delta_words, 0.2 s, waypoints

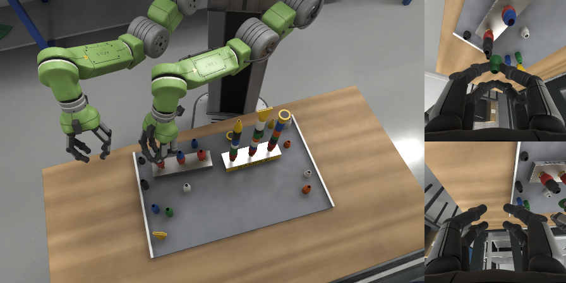R -316 772 351, 9 91 -40, 98 0 21, 28, tips 18 -22 146, 18 22 146, -18 22 147, -18 -22 147. L -153 801 357, -24 92 -32, 79 -1 -61, 9, tips 18 12 144, 18 -13 146, -18 -4 145, -18 5 145. Base. Camera 992, 1 89 45, 100 -1 0

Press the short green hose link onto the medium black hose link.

R right 0 close 1t500500500i500500500m500500500r500500500 L left 1 down 9 away 1 tipaway 0 close 9t501475486i499542469m500538470r500461469 B500500500
